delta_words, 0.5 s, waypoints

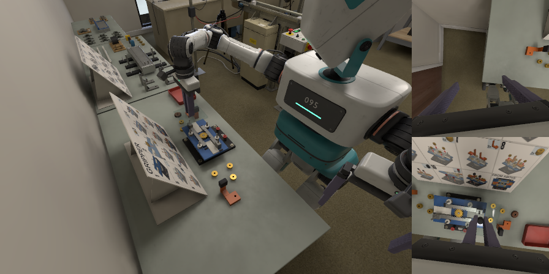R -91 507 619, 0 100 0, -50 -1 87, 16. L 302 444 153, 0 100 0, -70 0 71, 128. Base. Camera 651, -4 73 68, 100 5 0

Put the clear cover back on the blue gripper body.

R right 51 down 10 near 64 tipaway 0 close 16 L right 0 cw 1 B500500500
